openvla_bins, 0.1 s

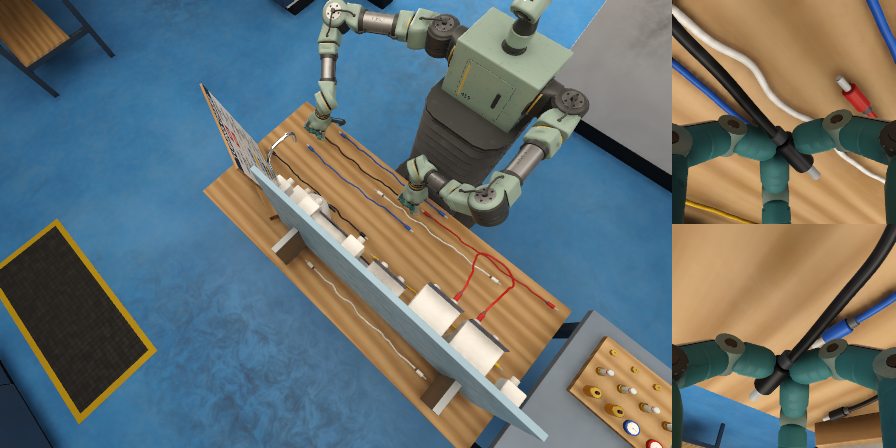R -85 -398 1451, -21 23 95, -57 76 -32, 8, tips 0 -15 132, 8 8 131, -4 10 130. L 300 -64 1313, 9 50 86, 82 -53 22, 8, tips 0 14 132, 9 -8 131, -4 -9 131. Base. Camera 1301, -5 -33 -94

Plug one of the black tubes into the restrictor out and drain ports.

136 142 118 126 125 115 0 128 128 128 128 128 128 128 128 128 130 135 119 130 131 141 0 128 128 128 128 128 128 128 128 128 128 128 128
